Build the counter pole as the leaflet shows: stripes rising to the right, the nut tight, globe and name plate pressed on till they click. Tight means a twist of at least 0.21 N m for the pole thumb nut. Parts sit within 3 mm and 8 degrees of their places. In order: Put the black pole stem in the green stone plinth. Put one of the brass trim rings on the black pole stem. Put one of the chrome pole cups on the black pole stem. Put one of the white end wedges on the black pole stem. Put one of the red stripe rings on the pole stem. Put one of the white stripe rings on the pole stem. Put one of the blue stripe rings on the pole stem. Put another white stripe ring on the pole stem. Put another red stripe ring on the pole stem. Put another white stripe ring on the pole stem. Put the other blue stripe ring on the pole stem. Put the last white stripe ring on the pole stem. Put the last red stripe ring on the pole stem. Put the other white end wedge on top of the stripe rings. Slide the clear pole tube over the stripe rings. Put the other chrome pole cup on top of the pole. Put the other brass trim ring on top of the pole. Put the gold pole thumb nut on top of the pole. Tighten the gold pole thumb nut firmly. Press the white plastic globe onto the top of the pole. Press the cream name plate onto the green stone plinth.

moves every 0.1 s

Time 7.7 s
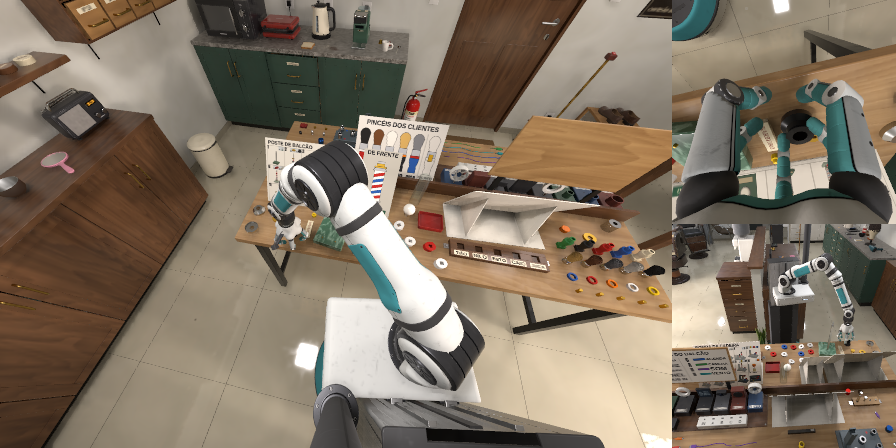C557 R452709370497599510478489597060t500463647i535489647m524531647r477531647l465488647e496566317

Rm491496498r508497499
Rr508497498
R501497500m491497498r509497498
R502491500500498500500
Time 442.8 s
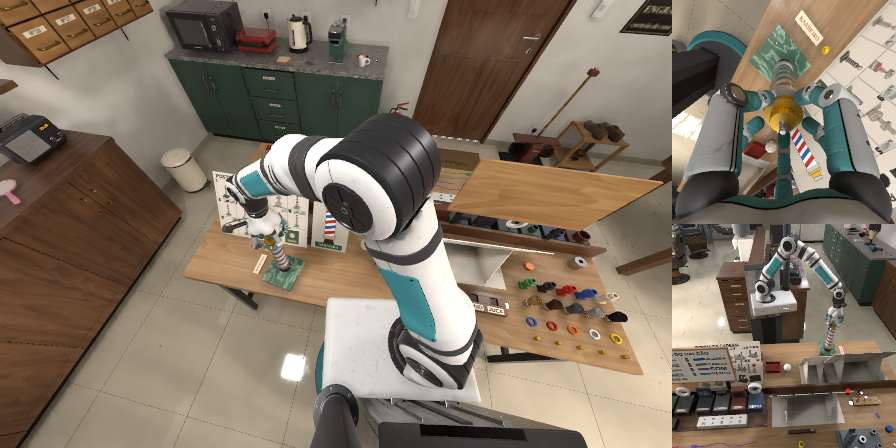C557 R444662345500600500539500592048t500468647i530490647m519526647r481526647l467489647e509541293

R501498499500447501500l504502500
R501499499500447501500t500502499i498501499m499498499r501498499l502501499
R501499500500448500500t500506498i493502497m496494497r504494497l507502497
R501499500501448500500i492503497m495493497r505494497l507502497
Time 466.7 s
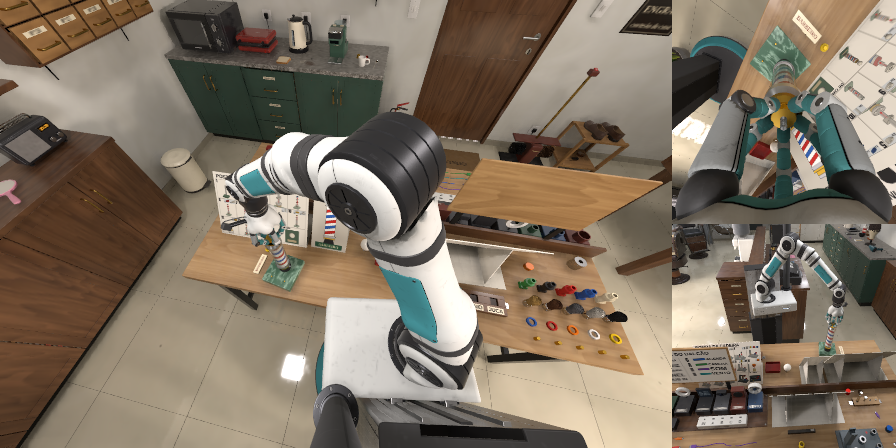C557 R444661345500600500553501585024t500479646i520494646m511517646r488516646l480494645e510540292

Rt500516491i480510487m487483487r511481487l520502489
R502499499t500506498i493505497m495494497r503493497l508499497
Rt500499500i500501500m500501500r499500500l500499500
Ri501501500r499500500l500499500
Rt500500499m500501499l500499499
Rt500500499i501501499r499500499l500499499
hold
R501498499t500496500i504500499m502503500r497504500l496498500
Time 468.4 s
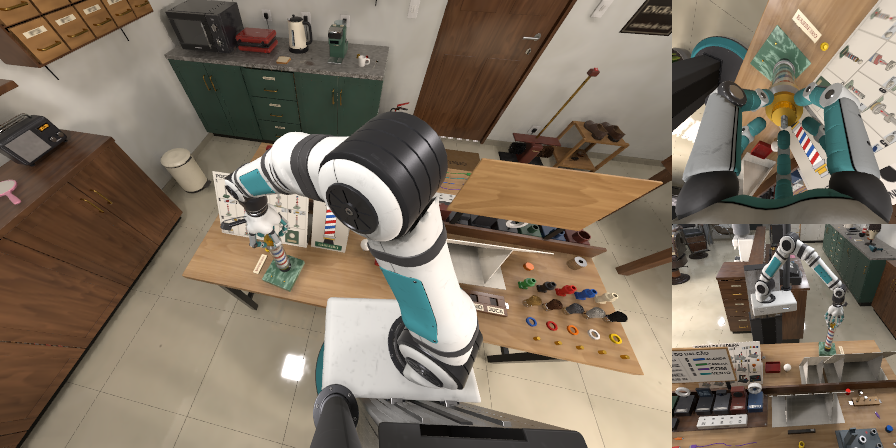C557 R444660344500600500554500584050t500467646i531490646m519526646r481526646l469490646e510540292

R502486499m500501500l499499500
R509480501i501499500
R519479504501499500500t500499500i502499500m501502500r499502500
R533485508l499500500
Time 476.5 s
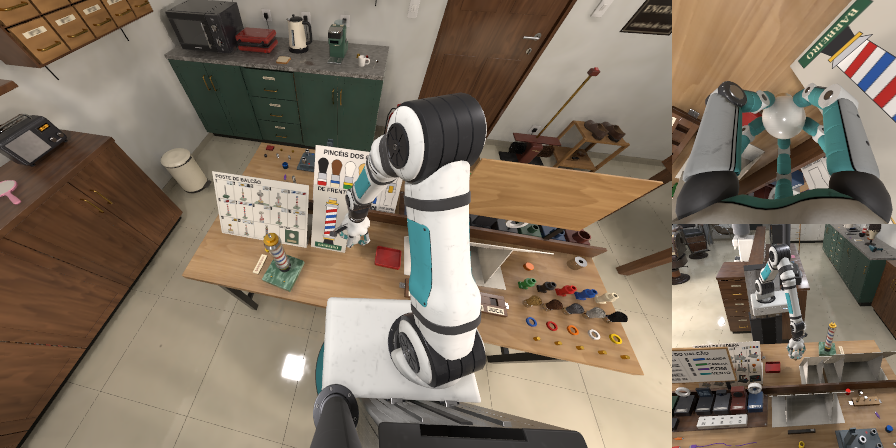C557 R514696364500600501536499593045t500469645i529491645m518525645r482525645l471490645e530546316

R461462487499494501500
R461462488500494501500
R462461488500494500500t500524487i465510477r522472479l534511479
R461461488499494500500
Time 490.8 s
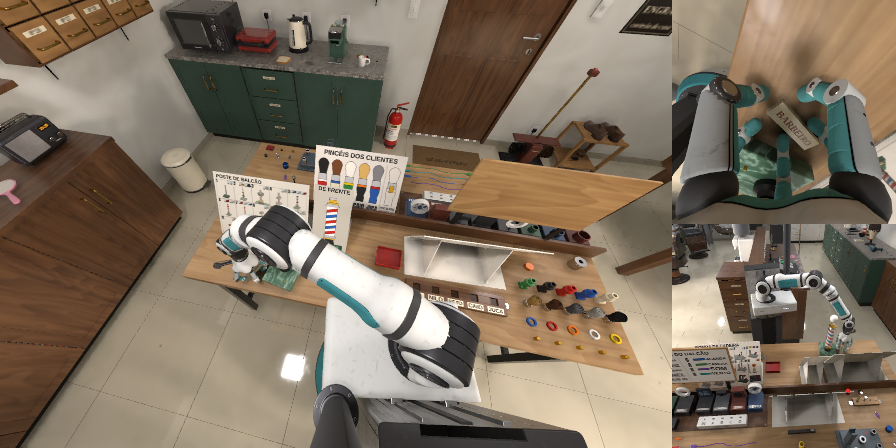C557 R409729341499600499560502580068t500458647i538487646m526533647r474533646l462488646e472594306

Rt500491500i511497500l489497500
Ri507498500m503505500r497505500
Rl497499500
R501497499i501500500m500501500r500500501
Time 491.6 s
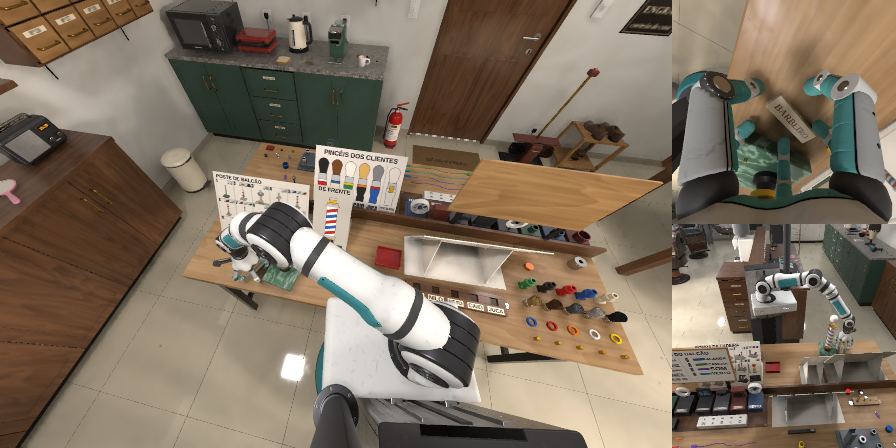C557 R410725342499600499560502580078t500453646i545486646m527538646r472538647l455486646e473591306

R504483503t500503500i497501500m499498500r502498499l503501500
R504485503t500503500i496501500m498497499r503496499l504501500
R503488502t500500501i500500501m500499500r500500501l500500501
R503493500t500501500i499500500m499499500r500499500l501500500
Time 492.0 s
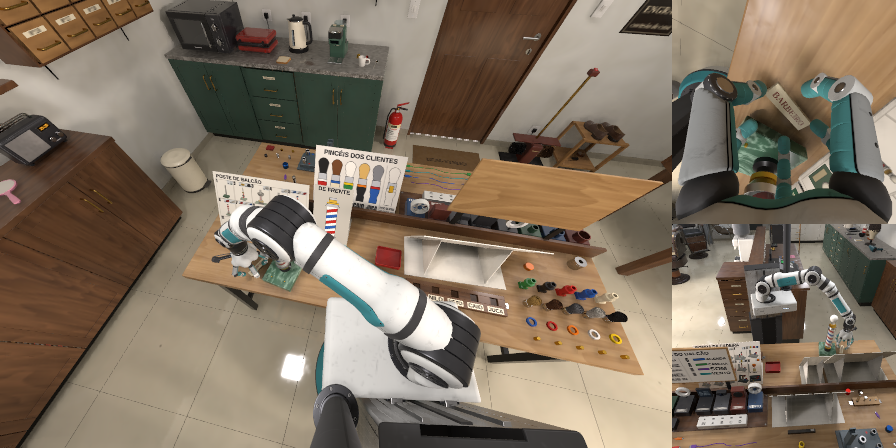C557 R411720343499600499560502580074t500454647i543486647m526536646r474536646l457486647e475587306

Rt500505499i493502499m496494499r504495499l507502499
Rt500501500i499500500m500500501r501500500l501500500
R500499500r500501500
Rm502503501
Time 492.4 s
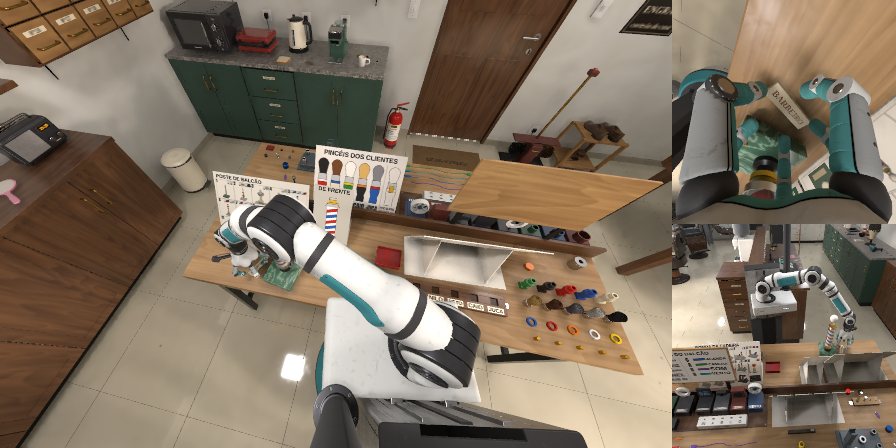C557 R411720344499600499560502580071t500456647i541486646m526535647r475535646l459486646e475586306

hold
hold
R499496496
R496494493500499500500
R494495491500498500500
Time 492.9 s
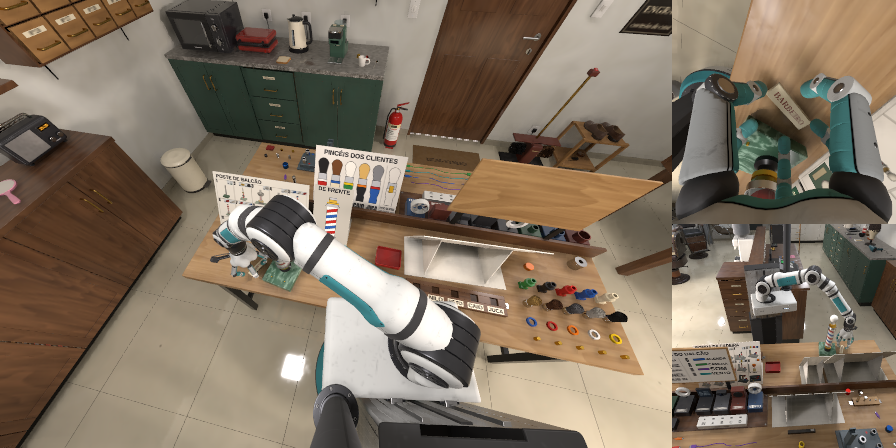C557 R410719342499600499560502580073t500455647i542486647m526536647r474536646l458486647e475586305

R495499492
R498502495500499500500
R500503497
hold
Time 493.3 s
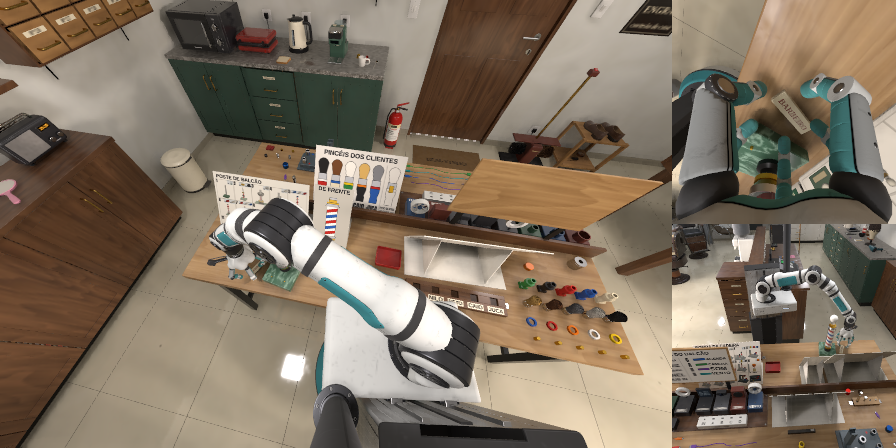C557 R408720340499600498558502581073t500455647i542486647m526536647r474536646l458486647e474587304

hold
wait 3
R502504499
R502510499
R503517499
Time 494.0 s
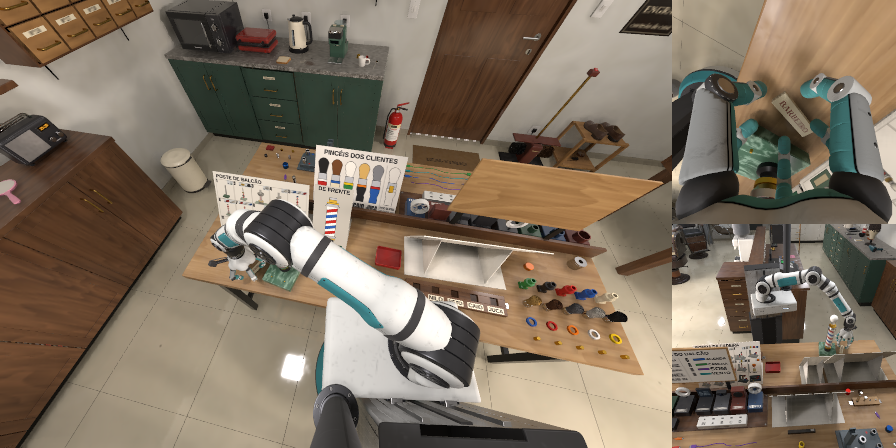C557 R408722340499600498558502581073t500455647i542486647m526536647r474536646l458486647e473588305

R503519499
R502516499
R501510499
R501504499
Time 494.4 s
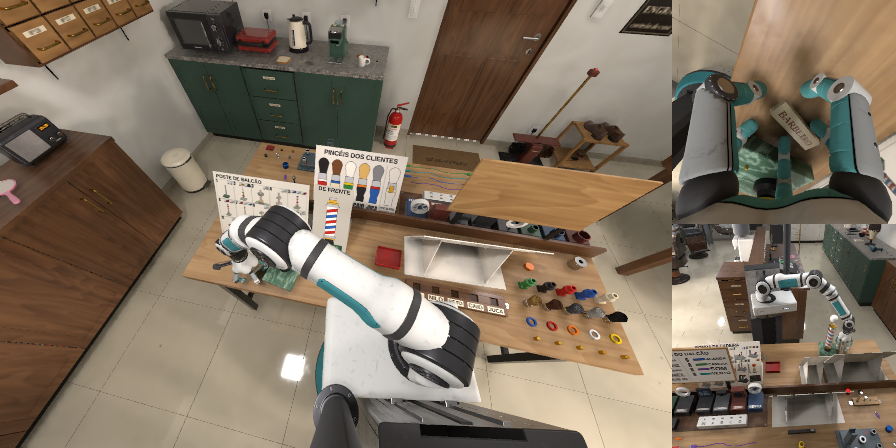C557 R409729340499600498559502581073t500455647i542486647m526536647r474536646l458486647e472593305

hold
hold
R501500499t500502500i498501500m499499500r500499501l501501500
Rt500505500i496502500m497496500r502497501l504502500
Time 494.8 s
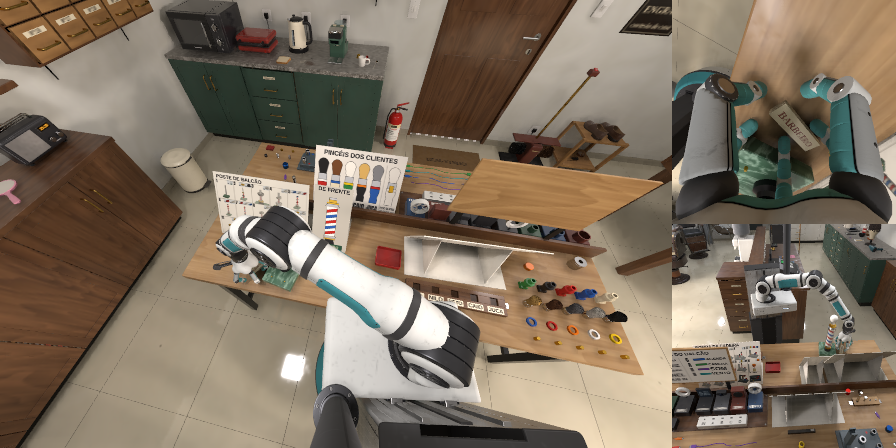C557 R409729340499600499558502581072t500456647i541486647m526536647r474536646l458486647e472594305

Rr502496500
Rt500502500m499498500r502497500l502501500
Rt500505499i492502498m496494498r505492498l508502498
Rt500509497i487504496m492489496r509488496l513504496
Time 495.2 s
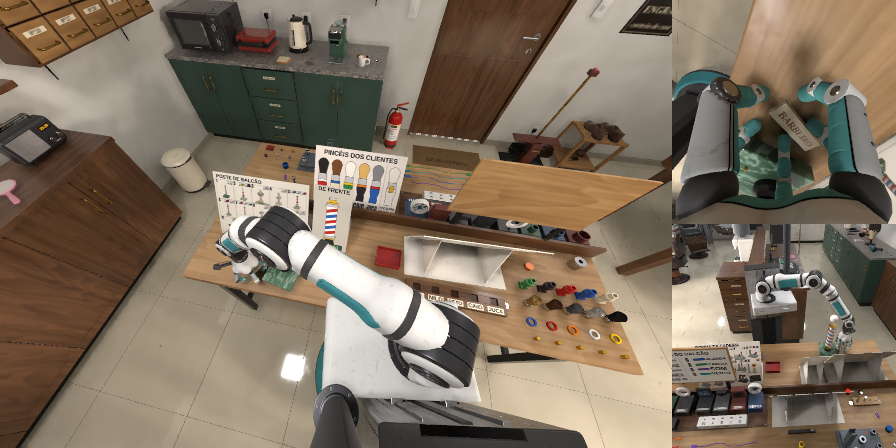C557 R409729340499600499559502581060t500462646i535489646m522530646r478531646l464489646e472594305

Rt500508498i490503497m494491497r507491497l510503497
R501499500t500509498i489503497m493491497r507490497l511503497
R502498501t500503500i496501500m496497499r503497499l504501500
R502498502t500503499i495502499m495496498r505495498l505501499
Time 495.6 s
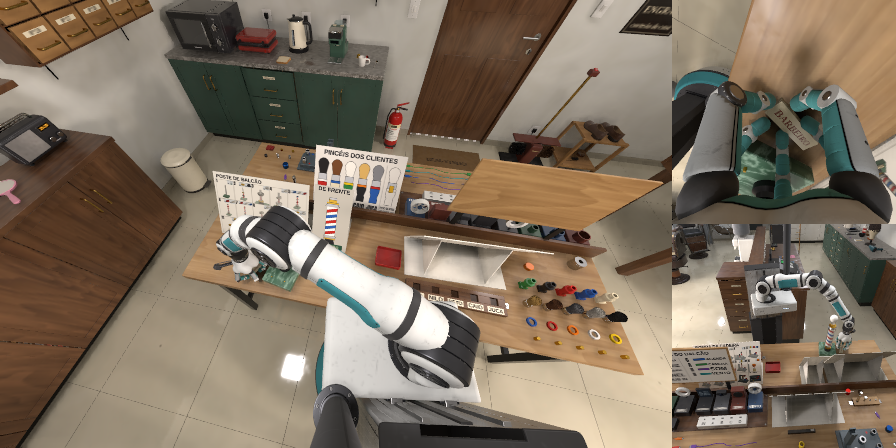C557 R409729341499600498559502581043t500471644i524492643m519522644r481522644l475492643e472594306

R502499501t500502499i497501499m494496498r506496498l503501499
R502499500
Rt500506499i494502498m492493497r508494497l506502498
hold
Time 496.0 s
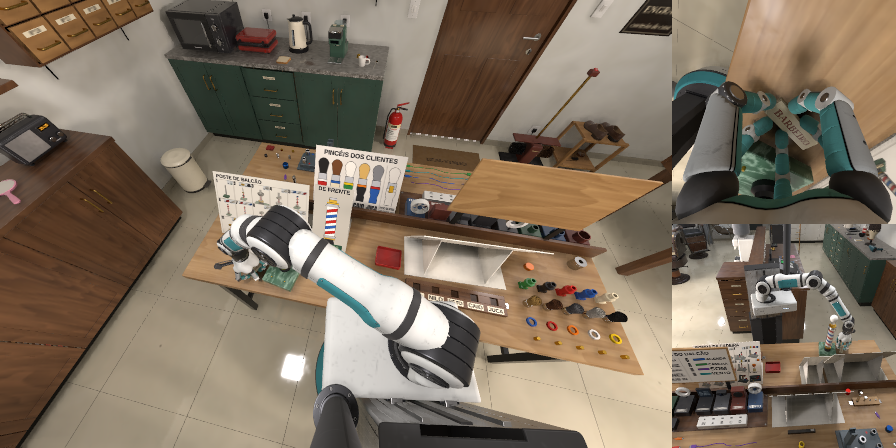C557 R409730341499600498559502581040t500472644i520493642m519520644r481520644l480493642e472594306

Ri496501499m492495497
Ri498500500l502501500
R501496499m491495497
R501493499i498500499r508495497
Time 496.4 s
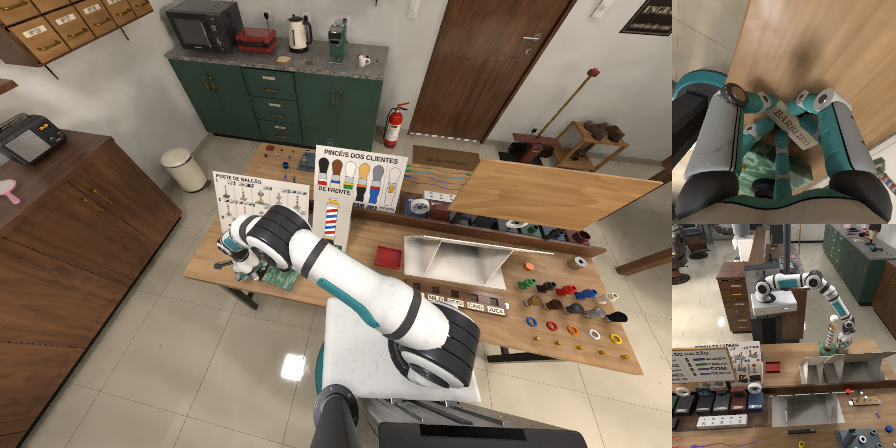C557 R409729341499600498558502581039t500472645i519494642m519520644r481520644l480494642e472593306

R500486500500501500500l502500499
R499481500500503500500
R497481501500507500500t500506497m491496496
R495486501500512500500
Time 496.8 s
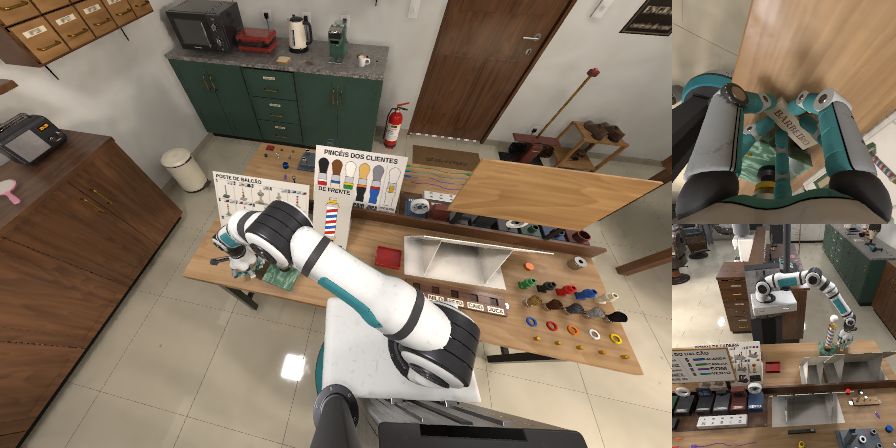C557 R408722342499600498564502576039t500472645i519494642m519520644r481520644l480494642e473589305

R491491502500515500500
R490495502500517500500t500505498r509495496
R490497502501518500500
R491497501501518500500
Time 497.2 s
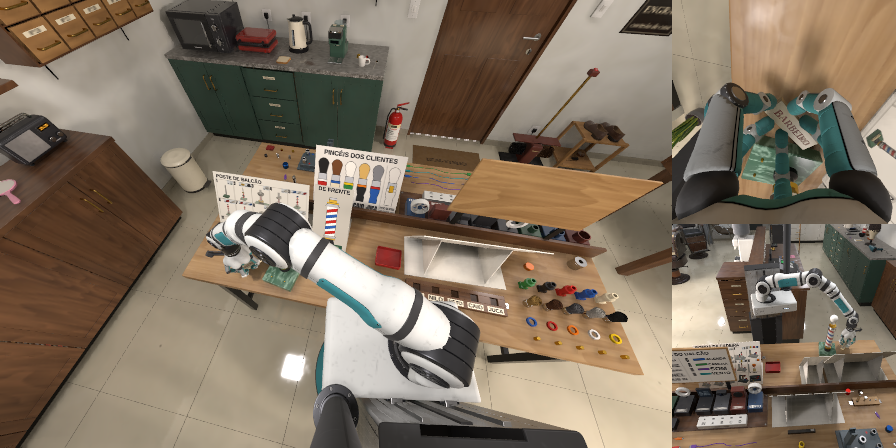C557 R404720343499600499582502558039t500472644i519494642m518520644r481520644l480494642e473591305

R491497501500518500500
R490497502500518501500
R490497503500518501500
R491497502500518500500
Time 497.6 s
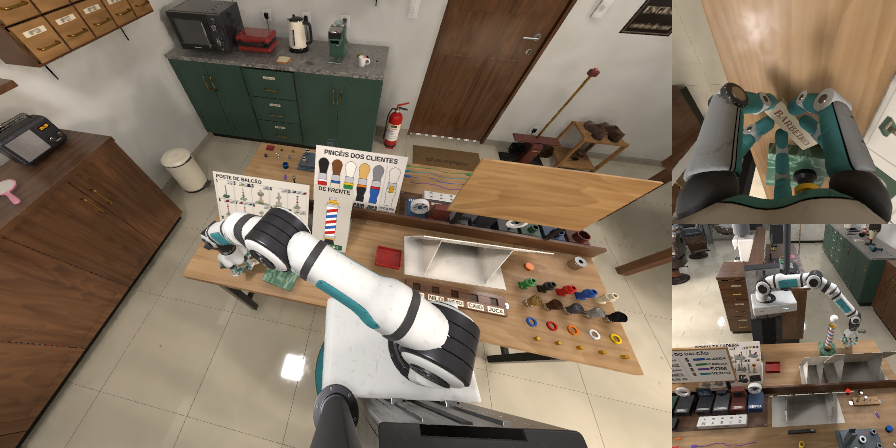C557 R399720344498600499594502534039t500472644i519494642m518520644r481520644l480494642e472594305

R490496502500518500500m490496496r510496496l502499499
R490496502501518500500
R491498502501517500500
R492499502500516500500l502500499
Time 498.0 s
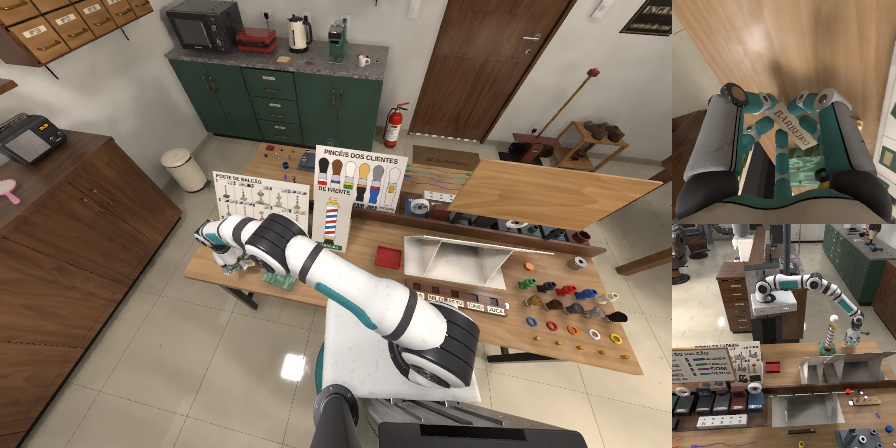C557 R395719345498600500600502508039t500472644i519494642m518520644r481520644l480493642e470598304

R494502502500512500500
R497505501500507501500
R499506499500503501500
R501504499
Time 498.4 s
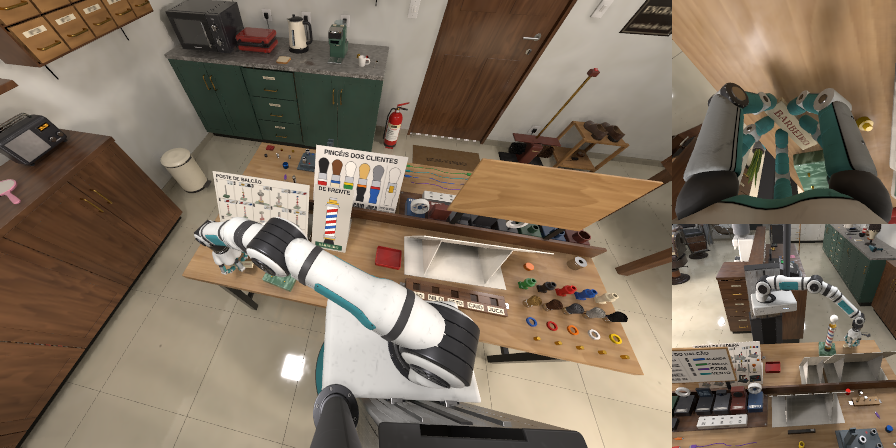C557 R393722346498600500600502498039t500472644i519494642m518520644r481520644l480493642e470602305

R501501499
hold
R501499499
hold
Ri499499500
Rm489496496
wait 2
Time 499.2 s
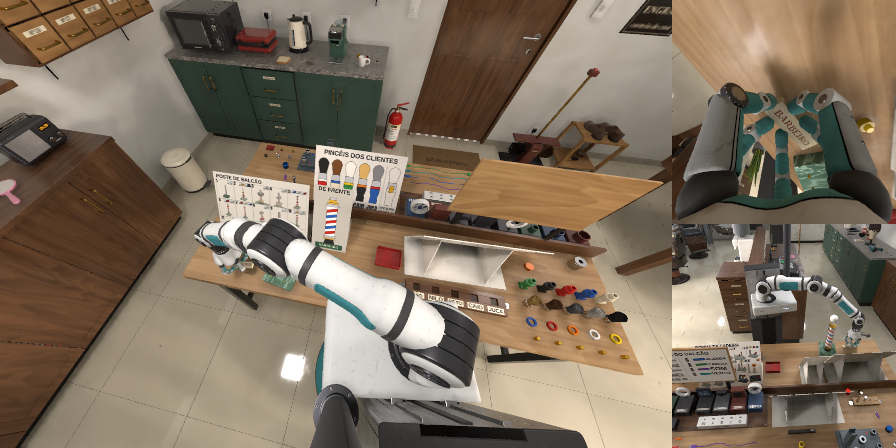C557 R393722346498600500600502498039t500472644i519493642m518520644r481520644l480493642e470603305

R502501499
R503505499500501499500r511497496
R505509500
R505512500
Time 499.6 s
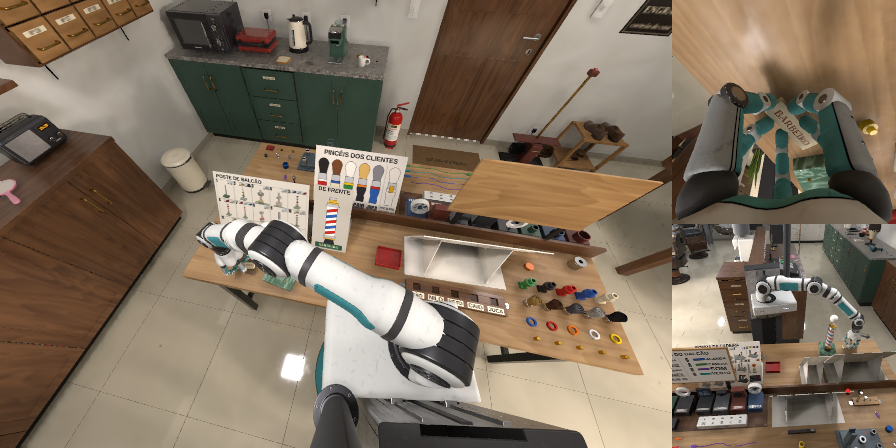C557 R394725346499600500600501498039t500472644i519493642m518520644r481521644l480493642e470605305

R505512500
R503510499499500500500
R502506499
R501503499500500500500t500504498m493496497r507496497l501500499
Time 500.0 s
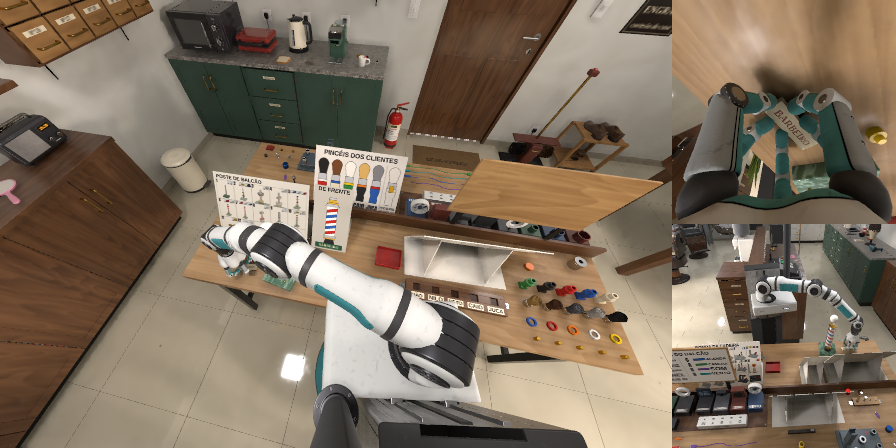C557 R395729346499600499600501498039t500472644i519493642m518520644r481521644l481493642e469609306

R498500499t500501499i499500500m497499499r503499499l501500500
R495499499t500499500i501500500m500501500r500501500l499500500
R494498499m500501500r500501500
R494498499t500499500i501499500m500501500r500501500
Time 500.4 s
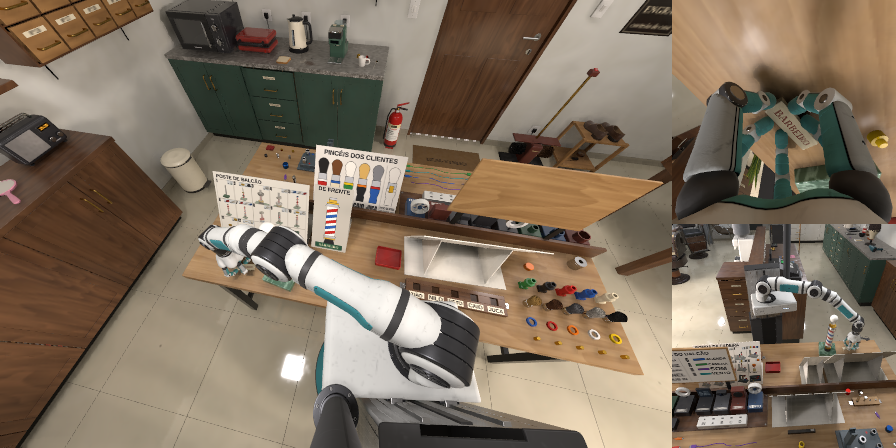C557 R392730346499600499600501498042t500471645i520494642m520521645r480522644l480493642e469612305

R495498499t500499500i502499500m500501500r500501500l499499500
R496499499t500499500l498499500
Rt500495500i505498501m502504500r498505500l494498501
Rt500490501i513496503m505511501r495511501l486496503
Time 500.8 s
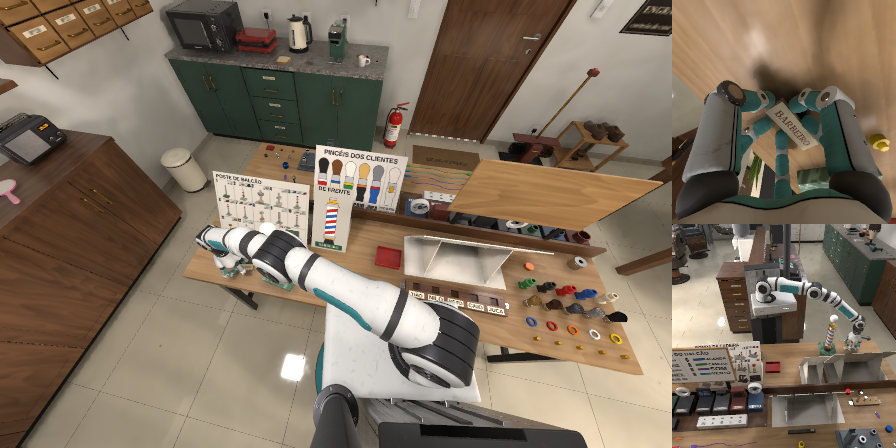C557 R390730346499600499600501498048t500468645i524492643m521524645r479524645l476492642e469614305

Rt500487502i518494504m507515502r493514502l482494504
Rt500486501i519494503m508515501r493513501l481494503
Rt500490501i515495502m508514501r495509501l486496502
Rm507512501r497506501l491497501
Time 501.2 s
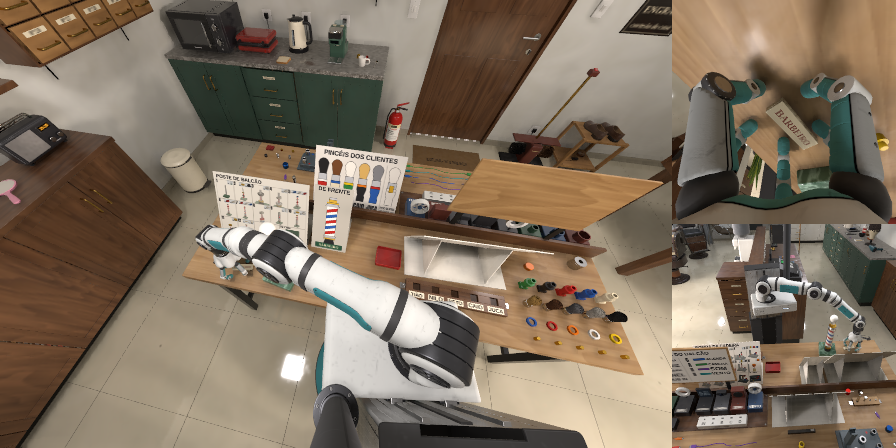C557 R390729346499600500600501498080t500452646i544485647m529539646r472538646l456486646e469614305

Rm505509501r497505501
Rt500499500
Rt500499500i502500500r498504500
hold
Ri502500500m501501500
Rm500500501
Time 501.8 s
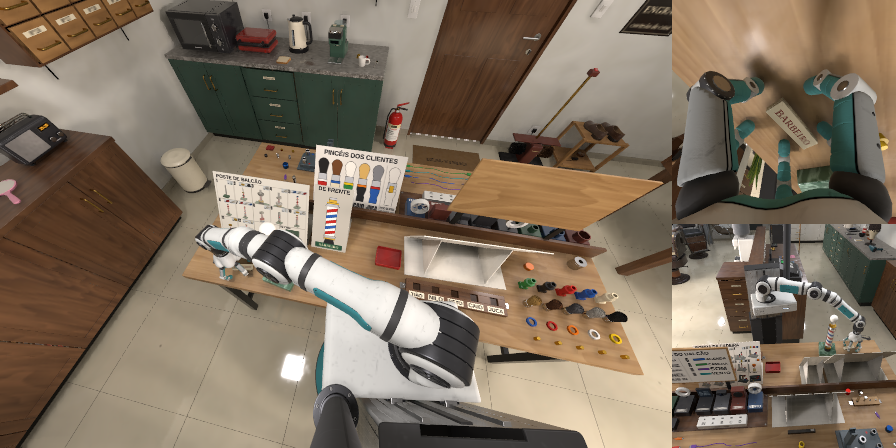C557 R390729346499600500600501498088t500451647i547485647m532545646r470542647l453485646e469614305

R502499499m500499501
R502496499m500498501
R501493499m499498500r501498500
R501488499m498497500
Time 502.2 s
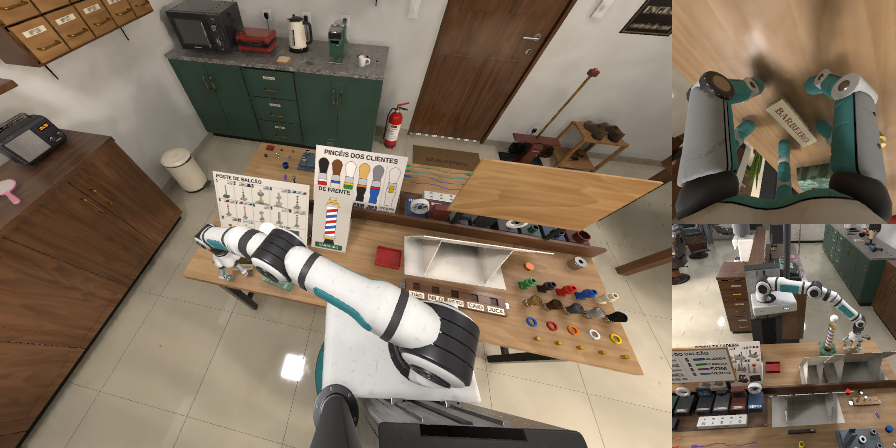C557 R390728346499600500600501498087t500451647i548485647m531543647r470542647l453485646e469613305

R502485499
R502486499i499500500
R501490499r501499500
R501495499
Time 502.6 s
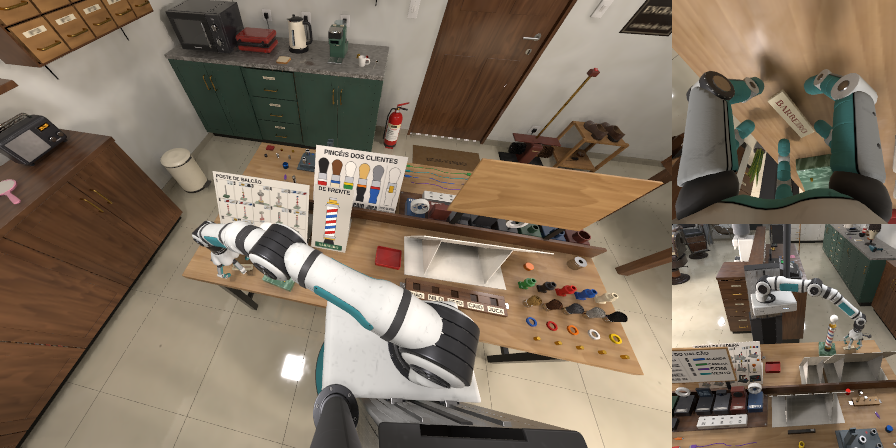C557 R391723346499600499600501498084t500451647i547485647m530541647r471541647l453485646e469608305

R501497499
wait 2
Rt500499500i501500500l499500500
Rt500489502i510497502m506508501r494508502l489497502
Rt500464500i532489500m519527499r480527500l467490500
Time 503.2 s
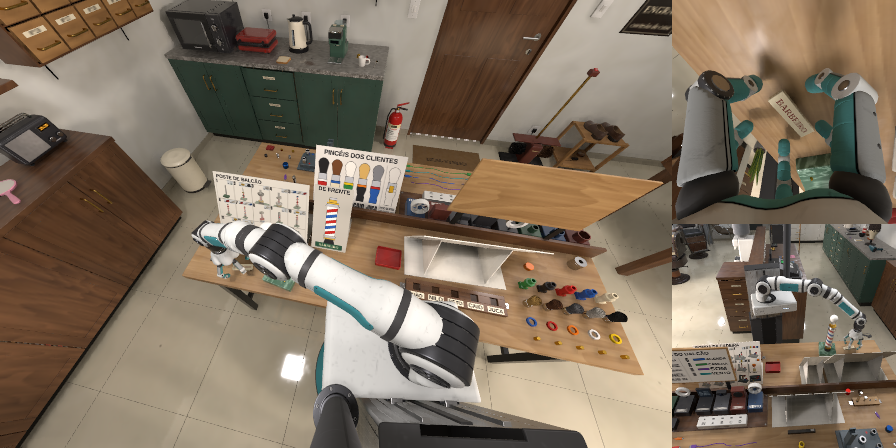C557 R391723346499600499600501498095t500444648i552483648m533545648r468545648l448483648e469608305

Rt500447490i553483490m532544490r467545490l449483491
Rt500447479i553483481m532545482r467545481l449483483
Rt500466481i537488481m523531481r477531481l463488481
Rt500484488i518494487
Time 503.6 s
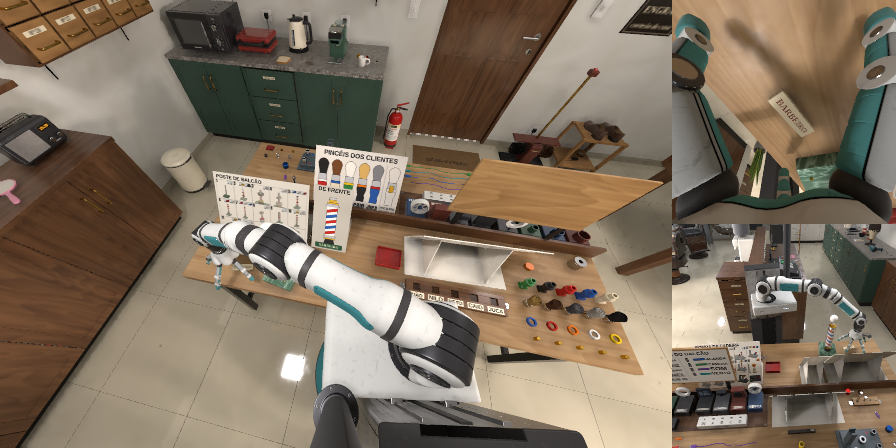C557 R391723346499600499600501498158t500391634i609465632m567592632r433593632l392465633e469608305

hold
Rt500494494
hold
Ri499500500m499500500r501500500l501500500
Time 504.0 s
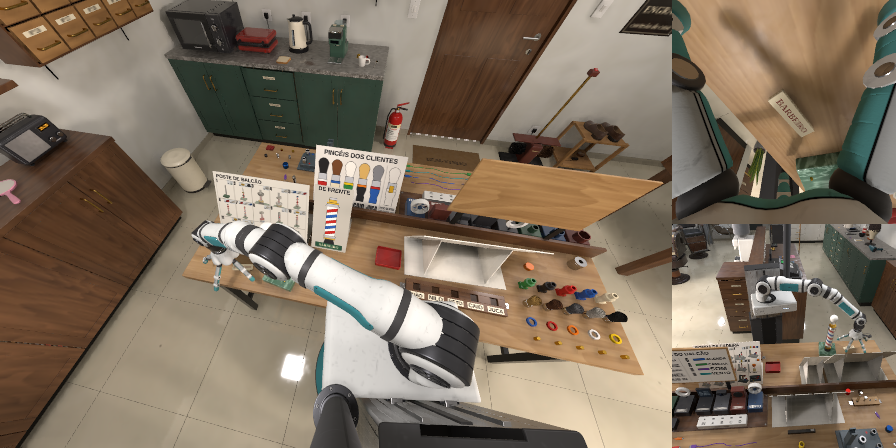C557 R391723346499600499600501498158t500383627i612464629m570595629r430596629l388464629e469608305

R502498498500497500500l501500500
R502498497500494500500t500502501i499500501m499499501r501499501l502500501
R503497495500490501500i498501502m499498502r501498502l502501502
R504496493500486501500t500505503i494502505m496494505r504494505l506502505
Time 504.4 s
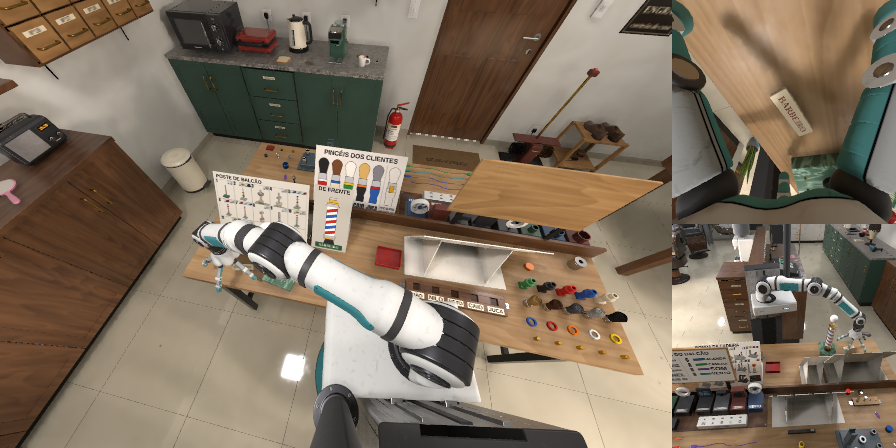C557 R391722345498600499600502509158t500385628i610464631m568594630r432594630l390464631e469606304

R505495492500483501500t500502502i498501502m498498502r501498501l502501502
R505495492500482501500t500502502l501500501
R505496492500482501500t500504503i496501503m498497503r502498502l505502503
R505496492500482501500t500502502i499500500m499498501r501498501l501500500
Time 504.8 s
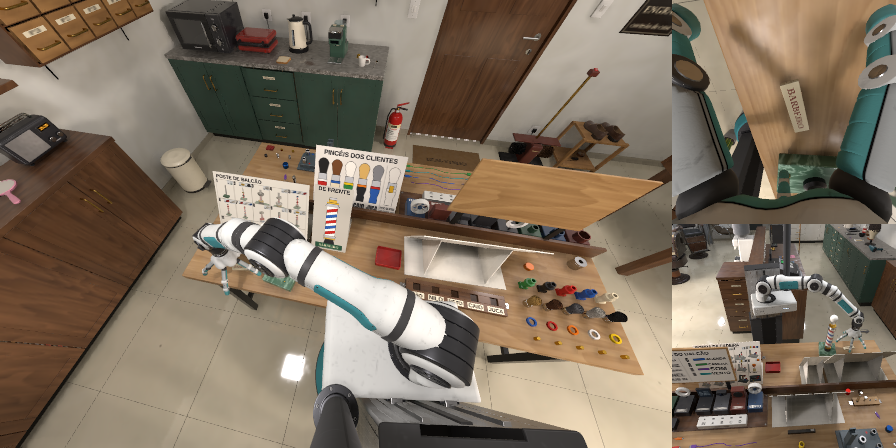C557 R393721342498600499594503535158t500389631i606466634m565590634r434591633l395466634e469601304

R506496491500482501500t500503503i498501500m499497501r502497502l502501501
R505495491499482501500t500503503i499500499m499498500r502497501l502501500
R505496492499482501500i497501501m499498501r502497502l503501501
R505496493500482501500t500503502i497501502m498498502
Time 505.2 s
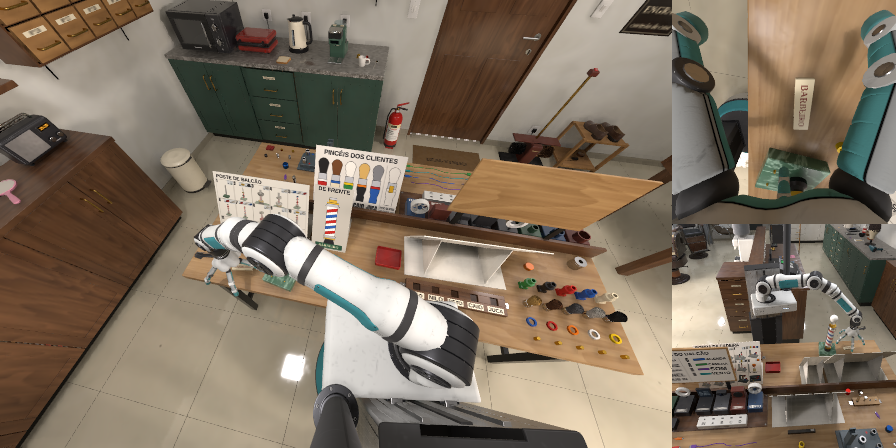C557 R395720339497600497581504559158t500392635i603466634m564587635r436587635l397467635e470597303

R505496492500482501500t500501501i499501501m499499501
R505496491499482500500t500503503i496501503m498497503r502497503l503501503
R505495492499482500500t500502501i496501502m497496503r503496503l504501503
R505495492499482501500i498500501m499498501r501498501l501500500
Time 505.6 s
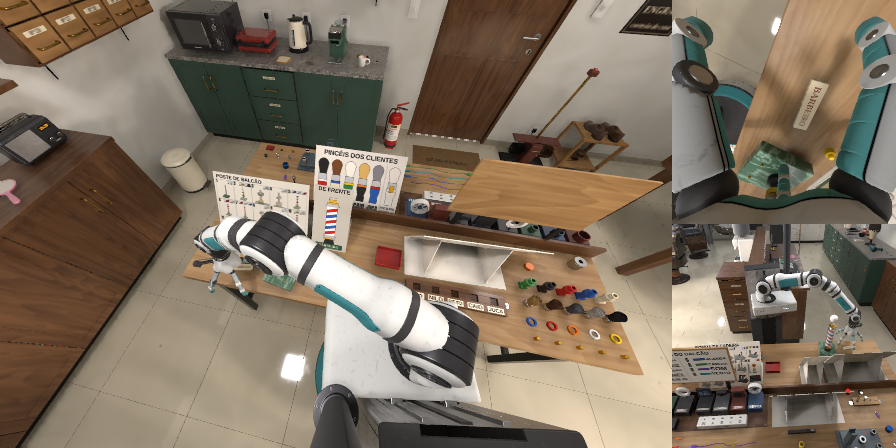C557 R396718336497600495562506578158t500395637i599468637m561584638r439584638l400468637e470593302

R505496492499482501500t500503502i498501502m499498502r501498502l503501502
R505496492499482500500i498501501m498497502r502497502l504501502
R504496492499483500500t500499499i501500500m500500501r501500500l500500501
R504496492499483501500t500501501i498501502m498498502r502498502l502501502
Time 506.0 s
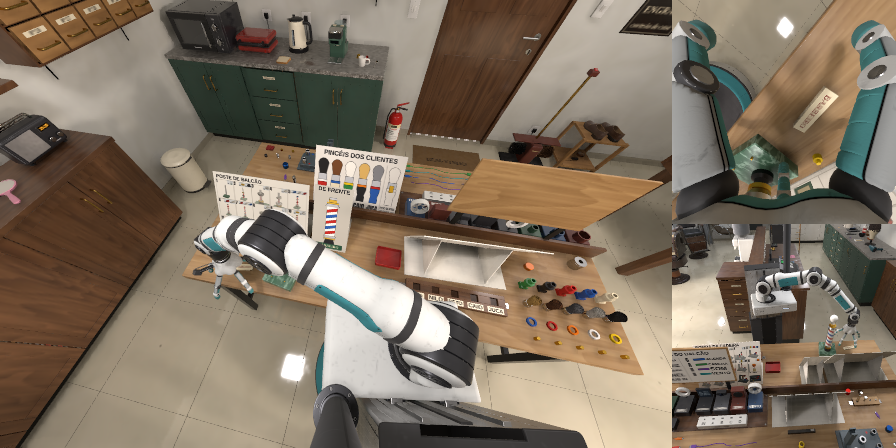C557 R398717332498600493539507592158t500396637i599468638m561583639r440583639l402468638e471590301

R505496492499482501500i501500500m499499501r500500501l499500500
R506496493500482500500t500505503i495502503m496495503r503495503l505502502
R505496493500483500500t500501500i498500501m499498501r500499500l502500501
R505498493499484500500t500503502i495501503m499498502r502498502l504501503
